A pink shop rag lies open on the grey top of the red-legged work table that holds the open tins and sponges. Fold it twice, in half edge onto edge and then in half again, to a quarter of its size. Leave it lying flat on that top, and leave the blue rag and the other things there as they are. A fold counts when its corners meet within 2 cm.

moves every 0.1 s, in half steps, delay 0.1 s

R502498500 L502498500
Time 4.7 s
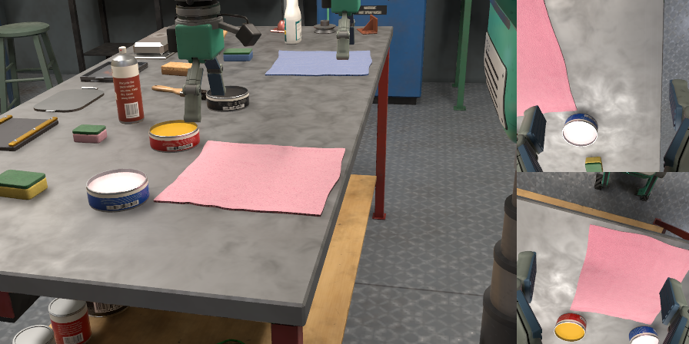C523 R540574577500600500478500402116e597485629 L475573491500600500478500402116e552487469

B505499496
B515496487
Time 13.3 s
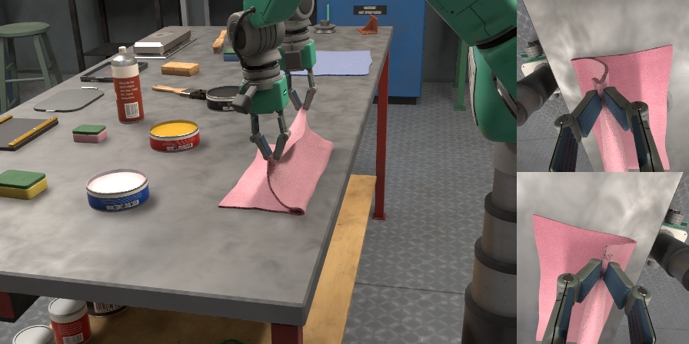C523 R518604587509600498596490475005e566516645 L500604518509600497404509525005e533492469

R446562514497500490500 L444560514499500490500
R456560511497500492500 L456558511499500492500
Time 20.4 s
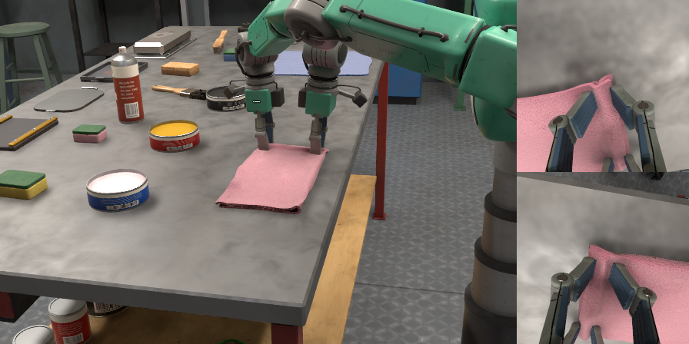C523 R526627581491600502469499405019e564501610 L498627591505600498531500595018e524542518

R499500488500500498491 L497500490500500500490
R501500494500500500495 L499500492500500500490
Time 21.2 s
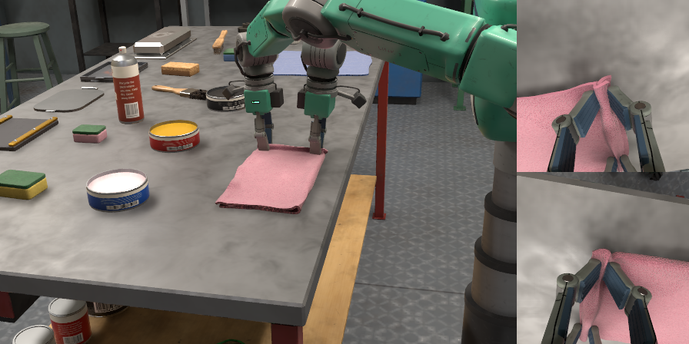C523 R525627580492600502469500405005e563502610 L497627590505600498531501595011e524542517

L500500498502500500495
L500500498502500500495
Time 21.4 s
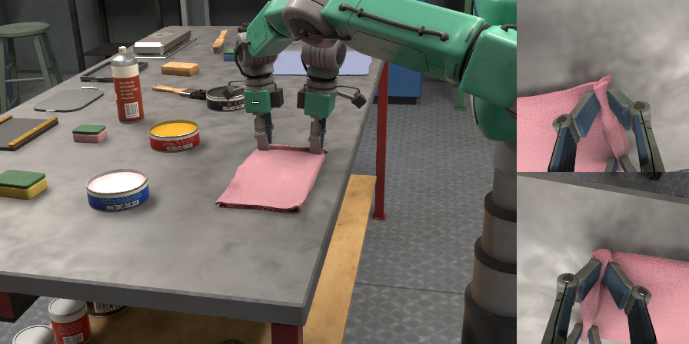C523 R525627580492600502469499405005e563502610 L497627589505600498531501595009e524542517

Re495510511 L500500498500500500495
Re490522537
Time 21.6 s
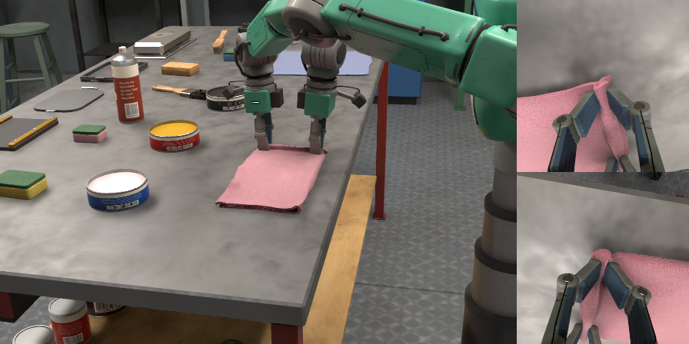C523 R525627580492600502469499405005e563502610 L497627590505600498531500595009e523541517

Re487534563
Re485546575
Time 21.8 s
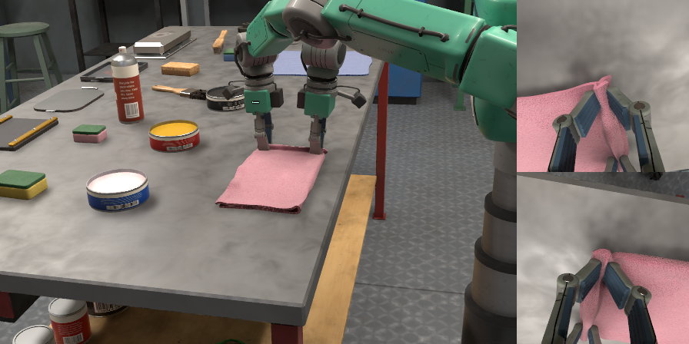C523 R525627580492600502469500405005e562503613 L497627589505600498531501595009e524542517

Re485554579
Re487560579
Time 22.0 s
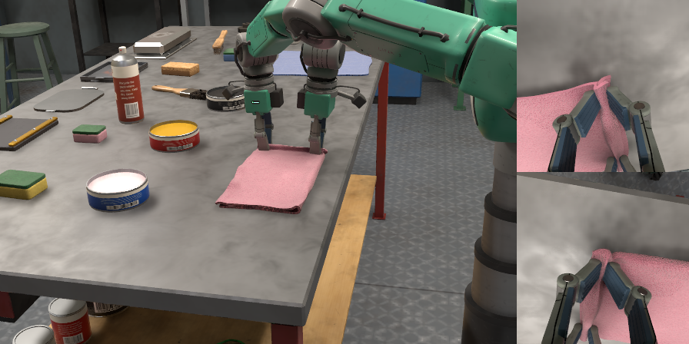C523 R525627580492600502469500405005e561507621 L497627590505600498531501595009e524542517

R502496496e488560565 L501496494
R498476486e496530536 L498476484
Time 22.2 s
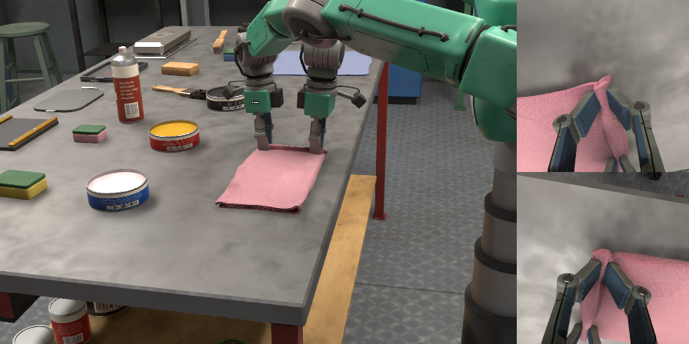C523 R525627580492600502469499405005e560512629 L497627590505600498531501595009e524542517

R493454471e502500504 L491454471
R489434454e504484484 L487434452
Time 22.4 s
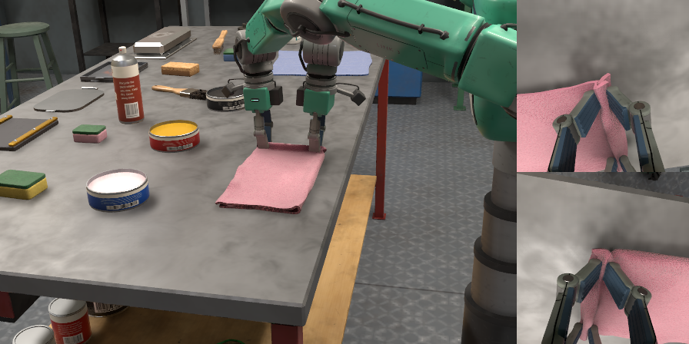C523 R524624579492600502469499405005e560516633 L496624588505600498531501595009e523540516

R487428440e501480472 L485426440e480452443
R480430429e495486461 L480428429
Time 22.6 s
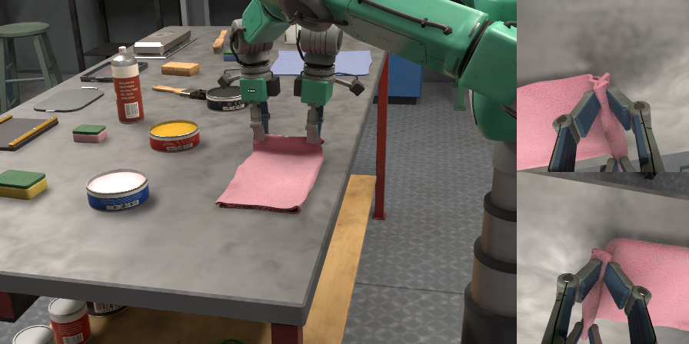C523 R523617573492600502469499405005e561513632 L495617583504600498531500595009e522533511

R477442423e487494452 L475440421
R475456419e480502445 L474454416
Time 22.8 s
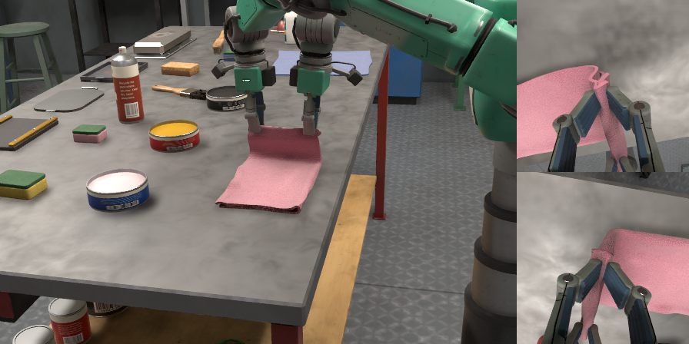C523 R520610565492600502469500405005e561511627 L492610575504600498531500595009e519527503

R478472415e477508437 L478470415500500498500
R488490412502498500500e474516429 L487488418502500498500
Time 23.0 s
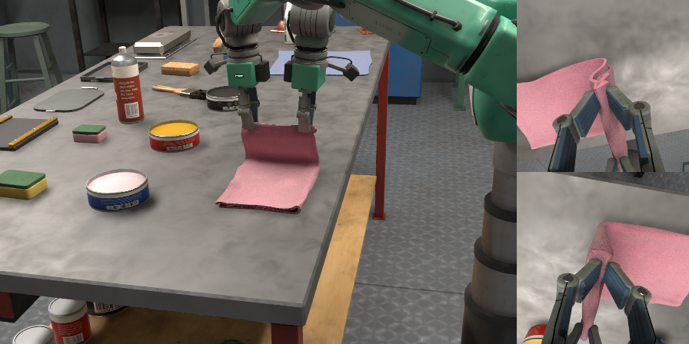C523 R517606556492600503469500405005e559510621 L489606566505600499531500595009e518522495

R494504413504498500500e475520423 L497504421502498498500
R491516420504498500500e470536430 L493516425502498498500
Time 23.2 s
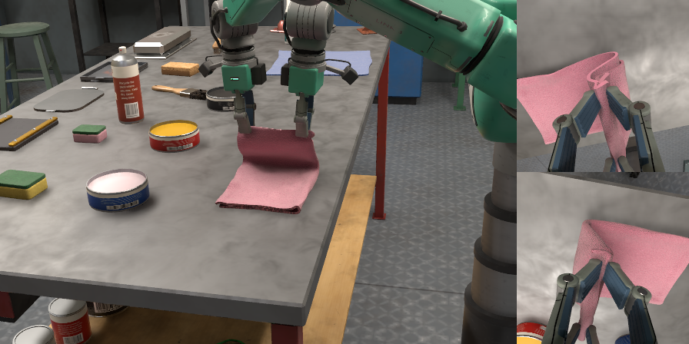C523 R516606547492600504469501405005e556512613 L488606557505600500531499595009e516519487

R488526432504498498500e469548438 L486524432504500498500
R486530446504500498500e476544445 L484530446504500498500
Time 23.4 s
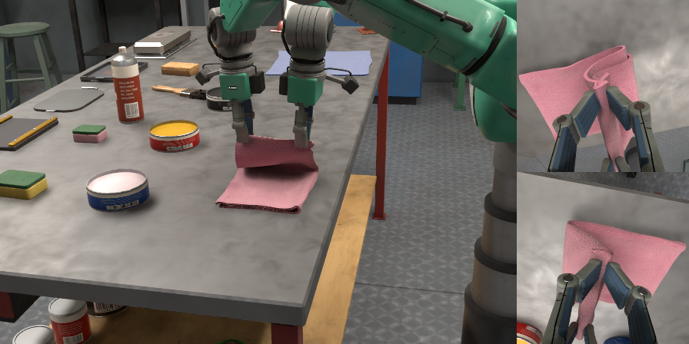C523 R515608538493600506470503405005e553515605 L487608549506600501530497595009e515517480

R489528460 L489526460504500498500
R496514481 L496512481
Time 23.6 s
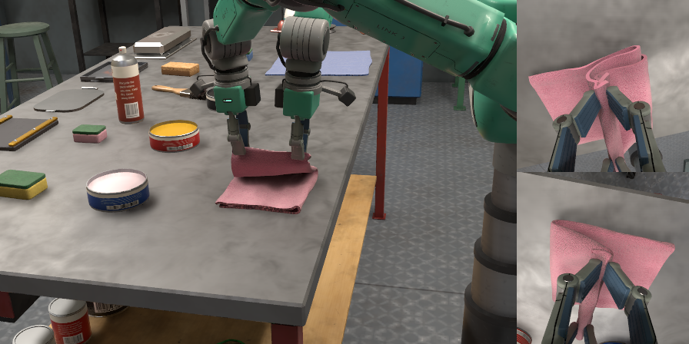C523 R513611534494600507470505405005e551519598 L485611545506600503530496595009e513519474

R502502498 L500500496
hold
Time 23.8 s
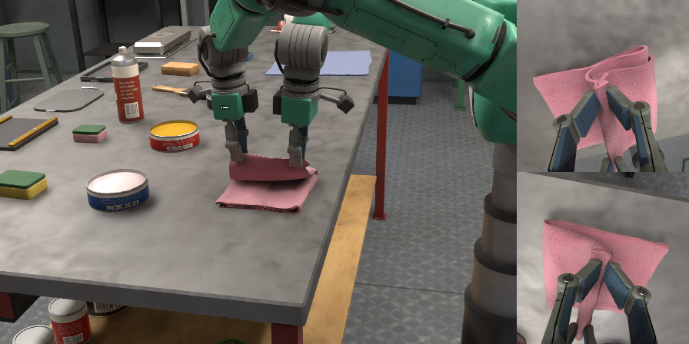C523 R512613531493600507470505405005e550521595 L484613542507600504530494595009e512520471

hold
hold
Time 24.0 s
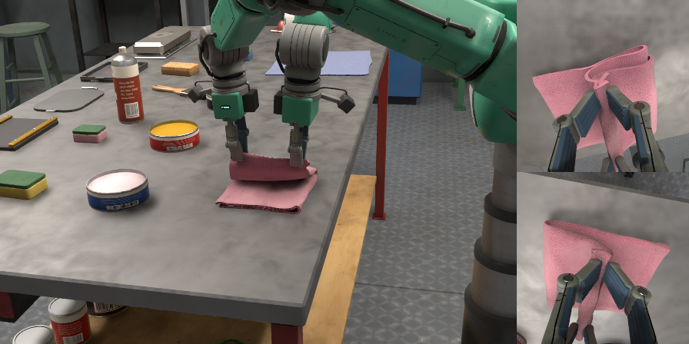C523 R512613531493600507470505405005e550521596 L485613542507600504530494595009e512519471

hold
R498502470504500498500 L499508476502500500500
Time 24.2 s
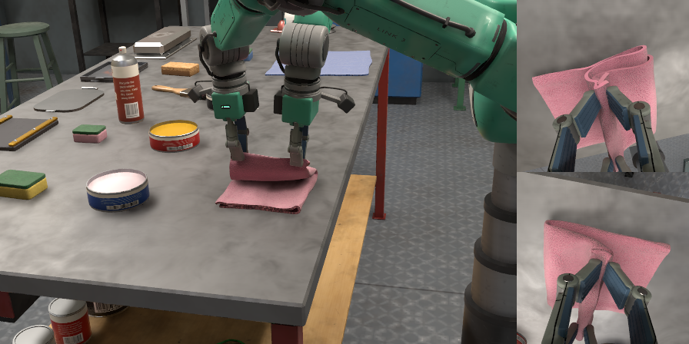C523 R512613531493600507470505405005e550521596 L485613542507600504530495595009e512519471

R492510445506500499500 L495520455504500498500
R492524451506500499500 L493528459506500499500
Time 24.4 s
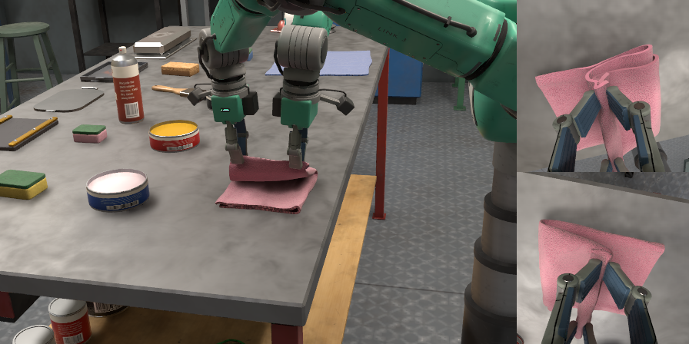C523 R512614527494599509470506405005e550522593 L484615539507600504530494595009e512519470

R495532475504500498500e490538469 L497532477506500499500
R501530494504500498500e487538486 L499530494
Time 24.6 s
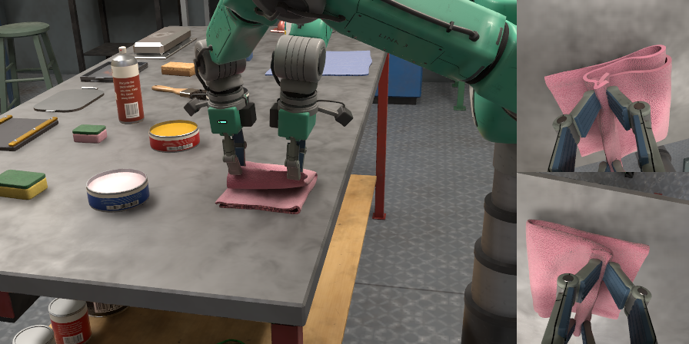C523 R510617522495599511470509405005e549525586 L483618534508599507530491595009e511521465

R504522500502498500533e489532495 L502524500502500500529
R504510502e492520497 L504510504
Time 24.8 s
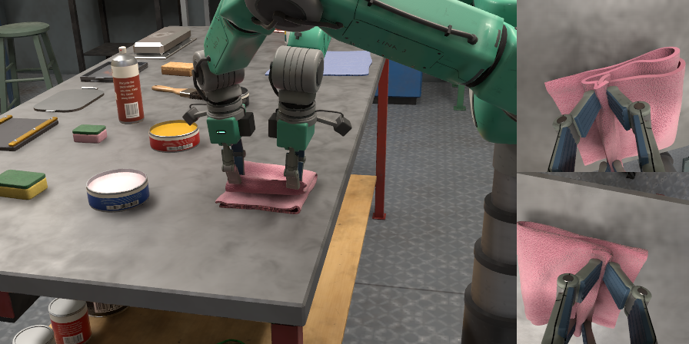C523 R510621522495599513470511405005e548529584 L483622534508599508530490595009e510523464

Re496510498
hold
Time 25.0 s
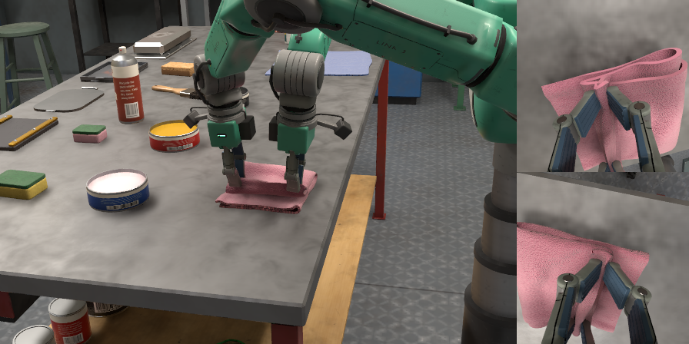C523 R510622522495599512470510405005e547531584 L483623534508599508530490595009e510524464

hold
hold
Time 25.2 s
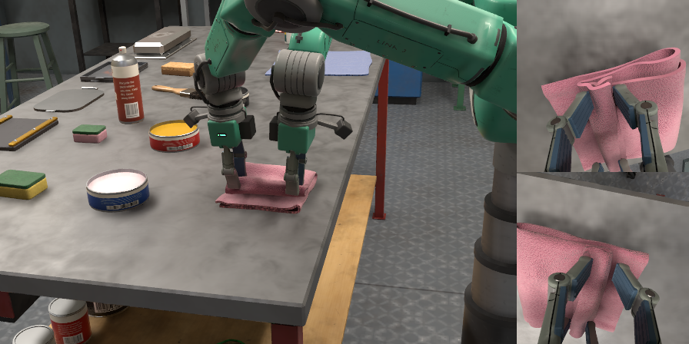C523 R510622522495599512470510405037e547531584 L483623534508599508530490595037e510524464

R502496500 L502498498
R501496494496500502500 L501496494496500502500
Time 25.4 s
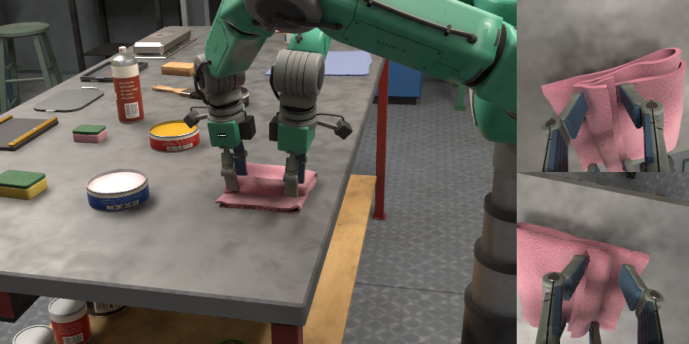C523 R510622522495599512470510405038e547531584 L483623534508599508530490595038e510524464

R498492486492500503500 L498492486492500503500
R494488479487502505500 L494488479488500503500
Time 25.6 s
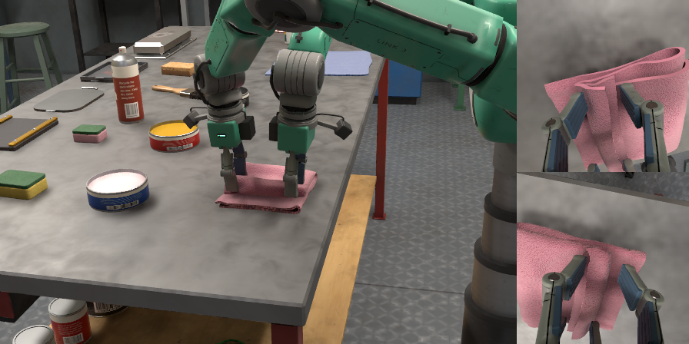C523 R510621521494599510470508405038e547531584 L483623533507600506530492595038e510524464

R493484475485502504500 L495484473485500504500
R495472477487500505500 L495470477485500504500
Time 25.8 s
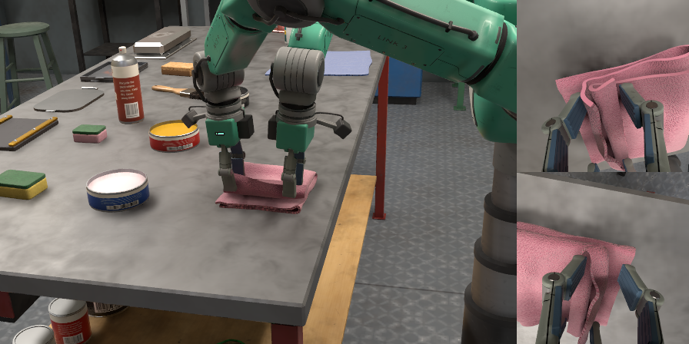C523 R509620518493600505470503405038e547531584 L482622530506600502530497595038e510522465

R500462486492500503500e501494510 L496454483490500503509
R510476501498500502500 L495442487494500503500
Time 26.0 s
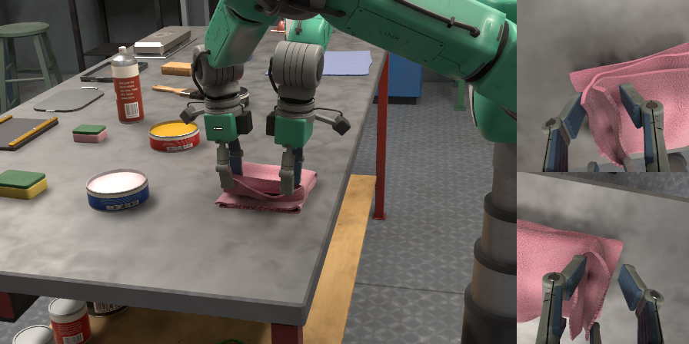C523 R508618516492600502470499405038e548530585 L481619528505600498530501595038e512520465

R518504514504500500500 L491434489498500502522
R517526512 L483422488
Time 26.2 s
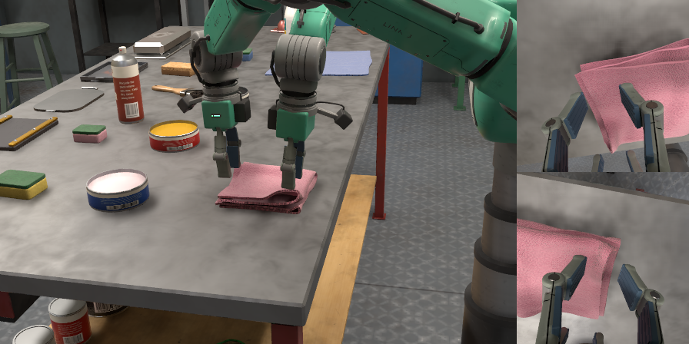C523 R509616516491600501470499405038e548528586 L480612526504600495530503595038e513516464

R512538503 L476416485
R508538499500500498500 L478426485
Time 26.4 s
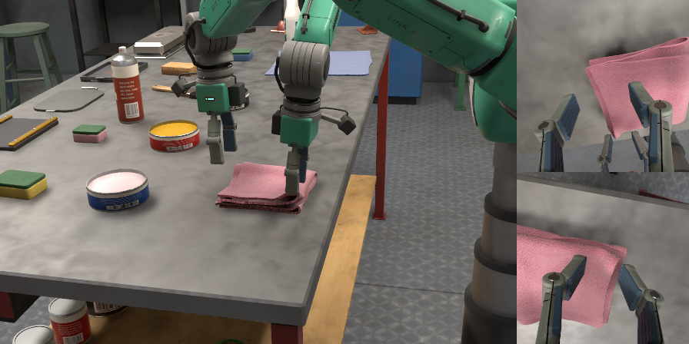C523 R511619517491600503470500405038e548529586 L478603525504600496530503595060e515513462

R506528501 L483442488
R504514502 L493466495
